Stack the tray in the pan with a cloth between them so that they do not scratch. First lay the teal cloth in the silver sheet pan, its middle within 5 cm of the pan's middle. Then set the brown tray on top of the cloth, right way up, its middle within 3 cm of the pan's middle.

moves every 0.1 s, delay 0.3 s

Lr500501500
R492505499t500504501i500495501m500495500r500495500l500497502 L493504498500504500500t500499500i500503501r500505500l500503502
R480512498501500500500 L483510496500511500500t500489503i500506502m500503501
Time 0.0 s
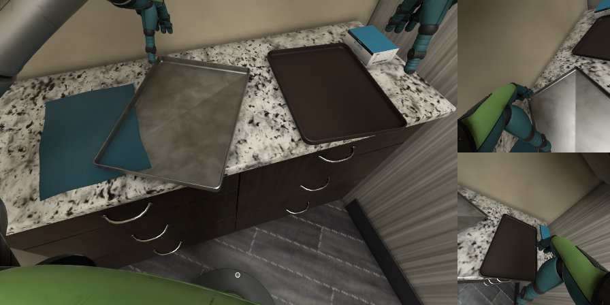C557 R573560339500600501516499599096t515488623i521606624m504606625r487607622l472604602e628537257 L459581374500600500485500401096t515512623i521394624m504394625r487393622l472396602e388569310

R466520496502501499500t500504501i500494501m500495500r500495500l500497502 L471516493500518500500t500498501i500502501m500503500r500502500l500501501
R456526495502501499500t500506500i500495500m500495500r500495500l500496502 L462521490500524499500t500491502i500503501m500501500r500501500l500501501
R450531494502501500500t500506500i500495500m500495500r500495500 L456525487500528499500t500480502i500509502m500504500
R449532494503501500500t500505500i500496500m500495500r500495500l500497501e477506530 L453526487500529499500t500499500i500499500m500500499
R455529495t500505500i500496500m500495500r500495500e477505528 L458524489501526499500t500494500i500502500m500504500
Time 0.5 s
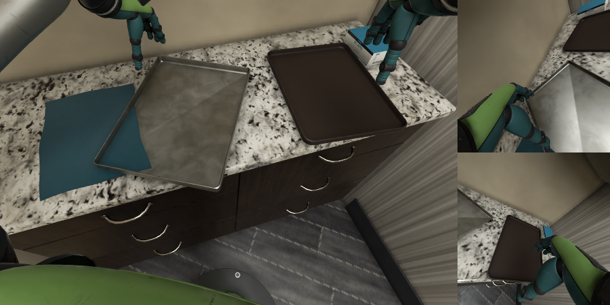C557 R562567337501600503517497599092t515493624i521599626m504601625r488601622l472601604e625538261 L450586371500600500465500406094t515507625i521399626m504397626r487398622l472398604e380568302

R466522496502501500500t500506500i500496500m500495500r500495500 L468518492501519499500t500513498i500496499m500501500
R474518496t500505500i500496500m500495500r500495500l500496502 L475515494500515499500i500497499
R475516496501501500500t500505500i500496500m500495500r500495500l501491503 L477514495500515500500t500509498
R474516496t500505500i500496500m500495500r500495500l501487503 L477514496500515500500
R474517496501500499500t500505500i500496500m500495500r500495500 L477513495500514500500
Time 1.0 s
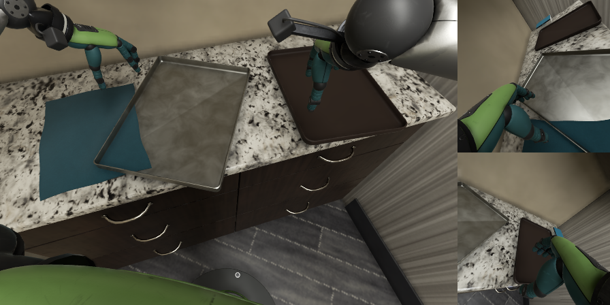C557 R539581335501600507518493598074t515502624i521591625m504592625r488592622l472597606e614542275 L429598365501600500427501432086t515502626i521403627m504400625r487398622l472399604e364557280

R475516498502500500500t500505500i500496500m500495500r500495500l500494500 L477513494500514500500
R475516498502501500500t500505500i500495500m500495500r500495500l500495500e479505515 L478513494500514500500
R468520498t500504500i500495500m500495500r500495500l500495500e471506519 L475518494500514500500
R457525497502501499500t500504500i500495500m500495500r500495500l500494500e460512524 L470525492500513500500
R451530496503501499500t500504500i500495500m500495500r500495500l500495500e453517524 L472525493500510500500
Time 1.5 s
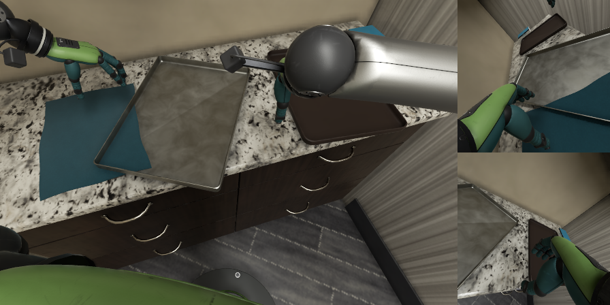C557 R525590333501600509519490598060t515510624i521585625m504584625r488584622l473582609e604546284 L417606363501600500411501454092t515508624i521402627m504399625r487398622l472399604e363553276

R450532495503501500500t500504500i500495500m500495500r500495500l500495500e451519521 L481519495
R453532495t500504500i500495500m500495500r500495500l500495500e452520516 L490512497
R457530496501500500500t500504500i500495500m500495500r500495500l500495500e456523511
R465526497501500500500t500504500i500495500m500495500r500495500l500495500e464530506
R476519498t500504500i500495500m500495500r500495500l500495500e476532501
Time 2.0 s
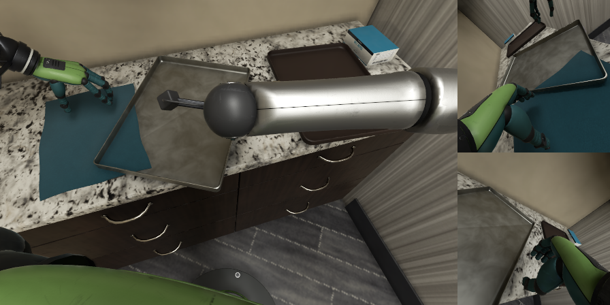C557 R501605331503599513521487597046t515516624i521577626m504576625r488576622l473573609e582553296 L404617359502600500405502470092t515508624i521402627m504399625r487398622l472399604e362552275

R486511498t500504500i500494500m500495500r500495500l500495500e487523499
R494505499t500504500i500494500m500495500r500495500l500495500
Rt500505500i500494500m500495500r500495500l500495500
R501500500t500505500i500494500m500495500r500495500l500495500
Rt500505500i500494500m500495500r500495500l500495500
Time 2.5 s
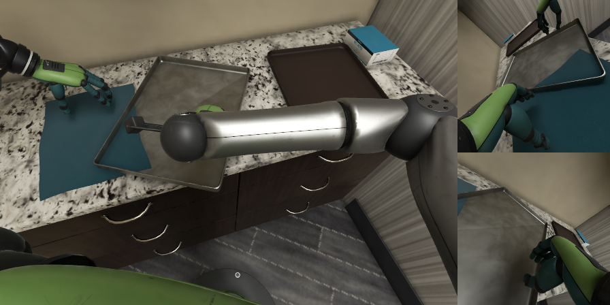C557 R486616330503599514521486597031t515522624i521568626m504568625r488568622l473565609e566567299 L404617359502600500405501469092t515508624i521402627m504399625r487398622l472399604e362552275

Rt500505500i500494500m500495500r500495500l500495500
Rt500505500i500494500m500495500r500495500l500495500
Rt500505500i500494500m500495500r500495500l500495500
Rt500505500i500494500m500495500r500495500
Rt499505500i500494500m500495500r500495500
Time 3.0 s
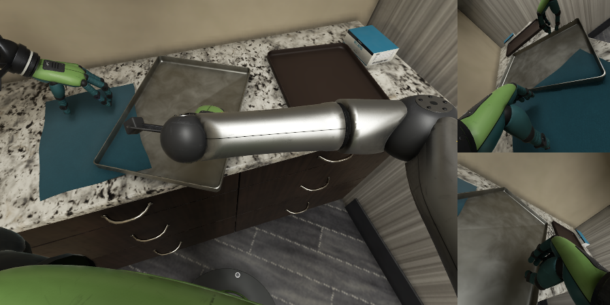C557 R487616330503599514521486597015t515529624i521559626m504560625r488560622l472557609e565567299 L404617359502600500405501469092t515508624i521402627m504399625r487398622l472399604e362552275

Rt499505500m500495500r500495500
R500505500t500505500m500496500e500509498 L499507500
R501512500t500506500e500521495 L498517500
R501516500t500506500e500526493 L499521500
R500516499t501508497i500496498m500498499e500526493 L500518500
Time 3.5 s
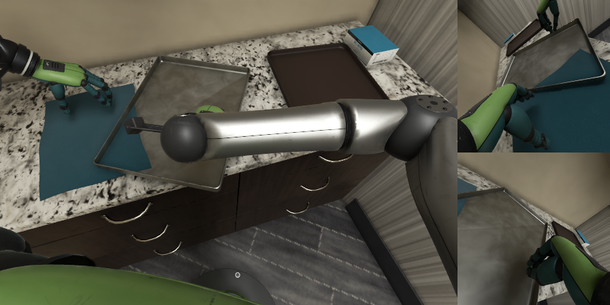C557 R487616330503599514521485597000t515537625i521551626m504552626r488552622l472553609e566567299 L404617359502600500405501469092t515508624i521402627m504399625r487398622l472399604e362552275

R500514499t502515494i499491497m500496498e499520494 L499514500501500500500
R500512499t503526487i499485493m500493496 L499512500
R499509499t506536478i498478488m501490494 L500508500
Rt506533481i500479489m501491495 L500504500
Rt507535479i501478488
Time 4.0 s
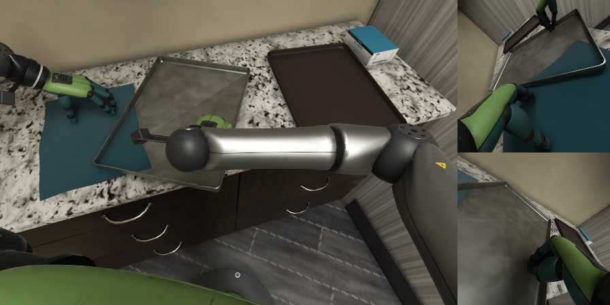C557 R487624330503599514521486597000t515543624i521551626m504549625r488551622l472553609e566579296 L403627359502600501405502470092t515508624i521402627m504399625r487398622l472399604e363555276

Rt506533480 Li500496498
Ri498478489 Lt500499501i500495498
R500500501 Lt500497501i500493498m500501500r500501500l500499499
Lt500494501i500499499m500505500r500505500l500501501
L501504500t500496500l501500500
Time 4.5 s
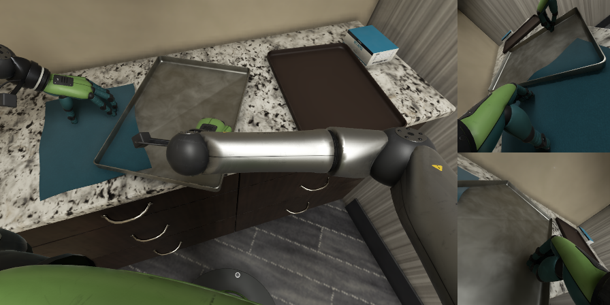C557 R487625330503599514521485597000t514547622i522551625m504549625r488551622l472553609e566580295 L403627359502600501405502469093t515508624i521402626m504399625r487398622l472399604e363555277

R500500500 Li500504500m500505500r500505500
L501503500t500494500i500504500m500505500r500505500l500501501
Lt500493501i500504500m500506501r500505500
Lt500493501i500504500m500506501r500505500l500503501
L501503499t500493501i500504500r500505500l500504502
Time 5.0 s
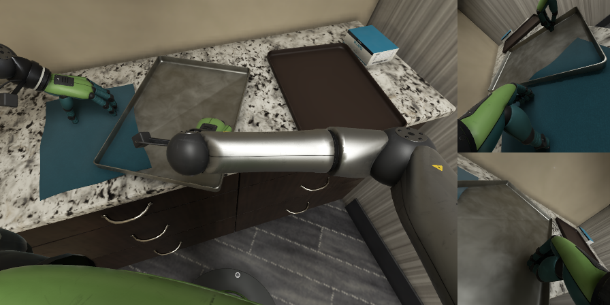C557 R487625330503599514521485597000t514547622i521551626m504549625r488551622l472553609e566580295 L403628359501600501405502469089t515507624i521402626m504403625r488404622l473399604e363555277

Li500504500m500505500r500505500l500505502
L501503499i500504500m500505500r500505500l500505502
Lt501495500i500504500m500505500r500505500
L501503500i500504500m500505500r500505500l500506501
Lt501495500i500504500m500505500r500505500l500506501
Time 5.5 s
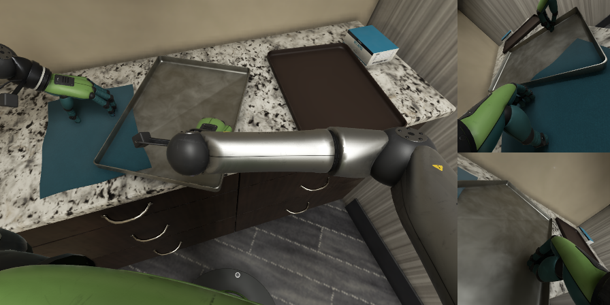C557 R487625330503599514521485597000t514547622i521551626m504549625r488551622l472553609e566580295 L404627359502600501405502469078t514502624i521409626m504408625r488413621l473407608e363555276

L501503500t501494500i500504500m500505500r500505500l500505500
L501502500t500493500i500505500m500505500r500505500l500505500
L501502500t500493500i500505500m500505500r500505500l500504500
L501502500t500493500i500505500m500505500r500505500l500505500
L501501500t501493500i500505500m500505500r500505500l500505500
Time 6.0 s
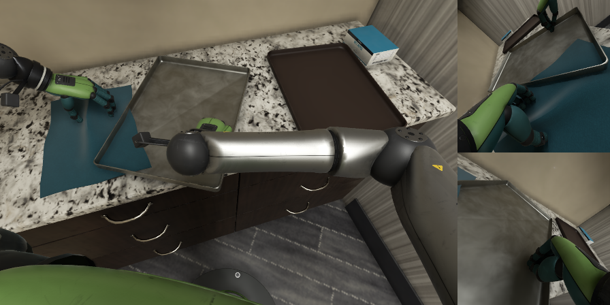C557 R487625330503599514521485597000t514547622i521551626m504549625r488551622l472553609e566580295 L404627359502600501405502469068t515498624i521414625m504414625r488421622l473416609e363555277

Lt501493500i500505500m500505500r500505500l500504500
L501501500t500494500i500505500m500505500r500505500l500505500
Lt500494501i500505500m500505500r500505500l500505500
L501501500t500494501i500505500m500505500r500505500l500505500
Li500505500m500505500r500505500l500505500
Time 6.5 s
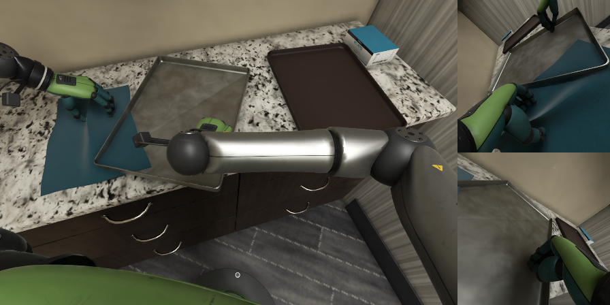C557 R487625330503599514521486597000t514547622i521551626m504549625r488551622l472553609e566580295 L405627360502600501405502469053t515489624i521420626m504421625r488429622l473423609e363556277

L501501501t500494500i500506500m500505500r500505500l500505500
L502501501t500493500i500506500m500505500r500505500l500505500
Lt500493500i500506500m500505500r500505500l500505500
L502501500t501493500i500506500m500505500r500505500l500505500
Lt501492500i500506500m500505500r500505500l500505500
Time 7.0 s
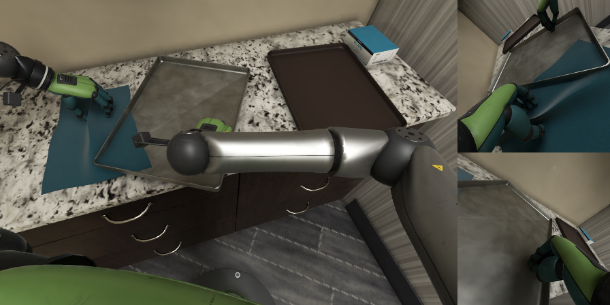C557 R487625330503599514521485597000t514547622i521551626m504549625r488551622l472553609e566580295 L405627360501600501405501469040t515483625i521428626m504429625r488437622l473432609e363556277

L502501500t501492499i500506500m500505500r500505500l500505500
L502501501t500492499i500506500m500505500r500505500l500505500
Lt500493500i500506500m500505500r500505500l500505500
Lt500495500i500506500m500505500r500505500l500505500
L501500500t500495500i500507500m500505500r500505500l500505500
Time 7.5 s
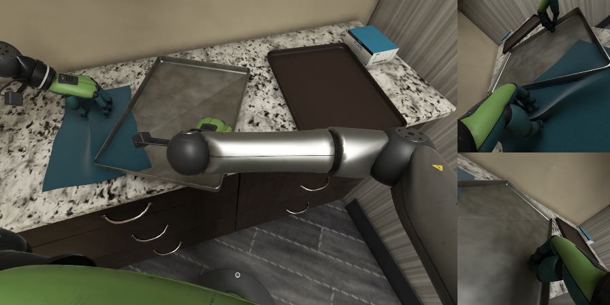C557 R487625330503599514521485597000t514547622i521551626m504549625r488551622l472553609e566580295 L406627360501600501405502469021t515474625i521438626m504437625r488445622l473440609e363556277

L502501500t500494500i500507500m500505500r500504500l500505500
L502501501t500494500i500508499m500505500l500505500
Lt500492499i500508498m500505500l500504500
Lt500498499m500505500
Lm500506500
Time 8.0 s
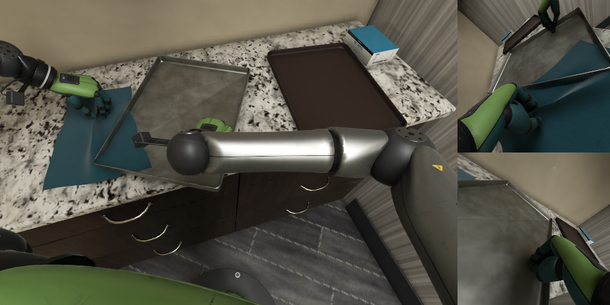C557 R487625330503599514521485597000t514547622i521551626m504549625r488551622l472553609e566580295 L407627360502600501405502469007t515468625i521446627m504445625r487451622l472447610e363557277

Lt501493498m500501499
Lt502477492i499511495m500503497
Lt505463484i498518491m501506495
Lt506457477i496523488m501509494
hold
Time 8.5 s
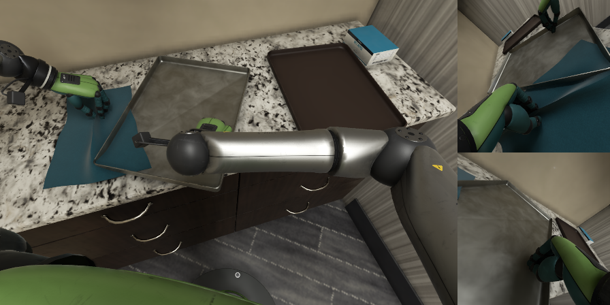C557 R487625330503599514521486597000t514547622i521551626m504549625r488551622l472553609e566580295 L407627360502600501405502470001t515466625i521450626m504451625r487452622l472451609e363557278

Li497524488
hold
L501500500
L503493499
L505483497
L507475495
L509472492
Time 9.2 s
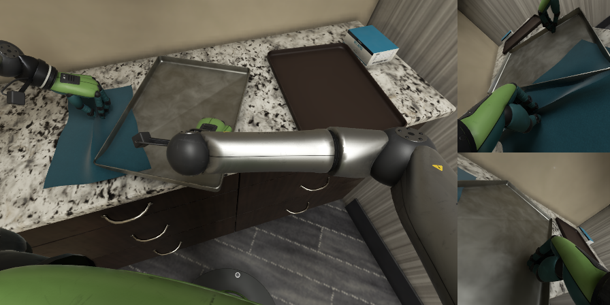C557 R487625330503599514521486597000t514547622i521551626m504549625r488551622l472553609e566580295 L407627360502600501405502470000t515463625i522449626m504449625r487450623l472450610e363557278

L511472491
L512472491
L513474490
L514475489
L512478490
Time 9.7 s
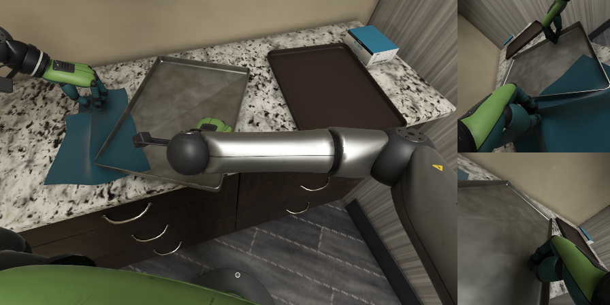C557 R487625330503599514521486597000t514547622i521551626m504549625r488551622l472553609e566580295 L412615357501600501405502469000t515463624i522449626m504449625r487450623l472451610e362550274

L510482492
L506489496
hold
hold
hold
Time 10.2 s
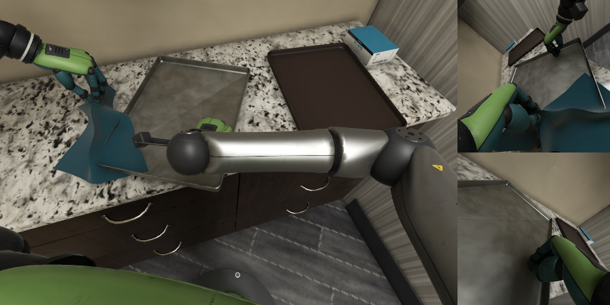C557 R487625330503599514521486597000t514547622i521551626m504549625r488551622l472553609e566580295 L418602352501600501405501470000t515463624i522449626m504450624r487450623l472451610e361544270

hold
hold
hold
hold
hold
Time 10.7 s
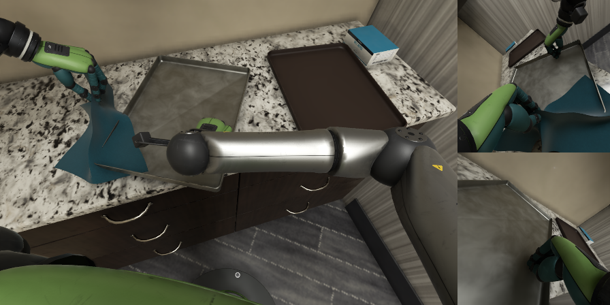C557 R487625330503599514521486597000t514547622i521551626m504549625r488551622l472553609e566580295 L419601351502600501405502470000t515463624i522449626m504450624r487451623l472451610e361544270

hold
hold
hold
hold
hold
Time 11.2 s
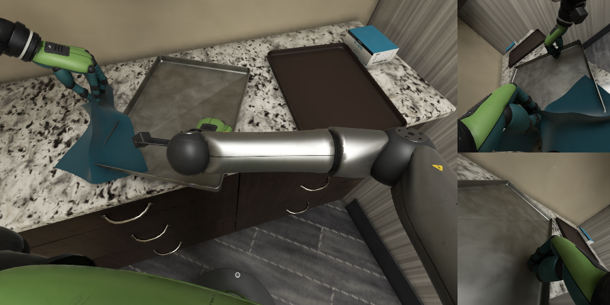C557 R487625330503599514521486597000t514547622i521551626m504549625r488551622l472553609e566580295 L419601351502600501405502470000t515463624i522449626m504450624r487451623l472451610e361544270

hold
L509492498500503500500
L517486496500507500500
L522482494499509500500m501510495
L522480494499508500500
L520481495500508500500
R500502500500500500500 L517485495500507500500
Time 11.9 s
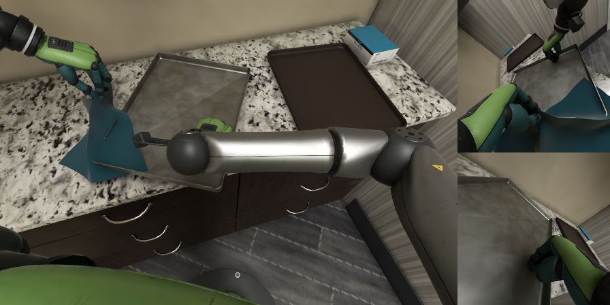C557 R487625330503599514521486597000t514547622i521551626m504549625r488551622l472553609e566580295 L423598350502600501403502476000t515463624i522449626m504450624r487451623l472451610e361546272

L510491497
hold
hold
L502499500
hold
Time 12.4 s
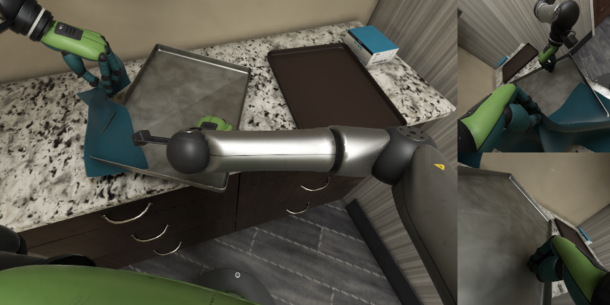C557 R487624330503599515522484596000t513547622i520550625m504549625r488551622l472553609e566580295 L431591348501600501401501487000t515463624i522449626m504450625r487450623l472451610e363552277

hold
hold
hold
hold
hold
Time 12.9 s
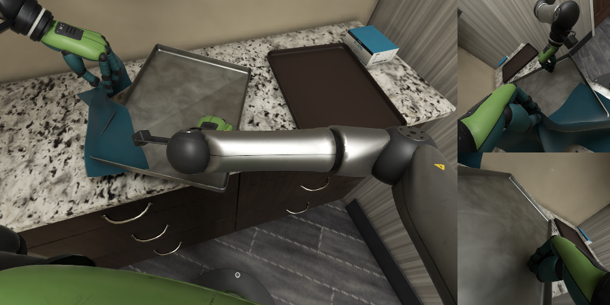C557 R487624330503599515522484596000t513547622i520550625m504549625r488551622l472553609e566580295 L431591348501600501401501487000t515463624i522449626m504450625r487450623l472451610e363553277

hold
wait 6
L491504503
L479509507
L473511509
L472511509
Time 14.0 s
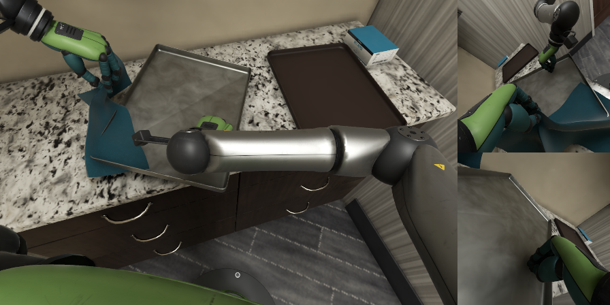C557 R487624330503599515522484596000t513547622i520551625m504549625r488551622l472553609e566580295 L431591348501600501401501487000t515463624i522449626m504450625r487450623l472451610e363553277

L471511509
L471512508
L471514506
L471515503
L472515498
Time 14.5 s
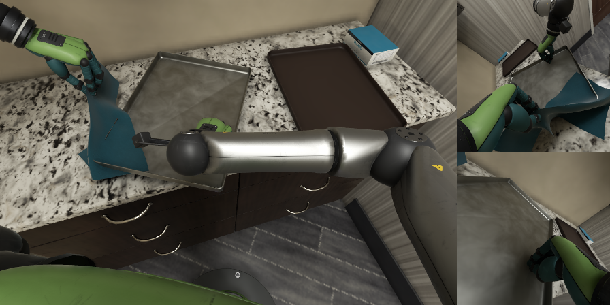C557 R487625330503599515521485597000t513547622i521551626m504549625r488551622l472553609e566580295 L416597353502600500401502487000t515463624i522448626m504450625r487451623l472451610e362550275

L474516494
L475518492
L475520491
L477521492
L480523495
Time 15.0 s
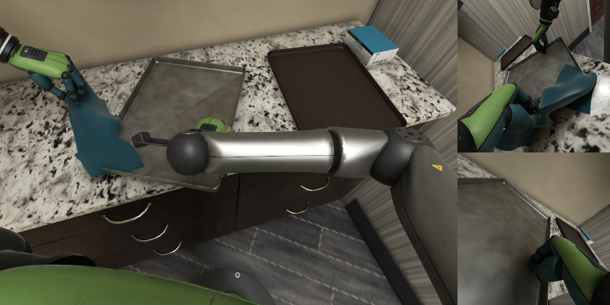C557 R487625330503599515521485597000t513547622i521551626m504549625r488551622l475552609e566580295 L402606352502600500401502487000t515463624i522448626m504449625r487450623l472451610e361546272

L484526498
L485527501
L486522502
L486516503
L486511502
